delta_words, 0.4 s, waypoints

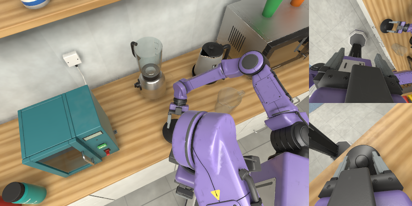R 64 932 380, -15 67 -72, -98 0 21, 70. L 55 459 81, 0 100 0, 35 0 94, 94. Camera 1008, -5 87 49, 100 5 0

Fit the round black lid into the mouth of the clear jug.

R right 1 down 27 away 2 L right 0
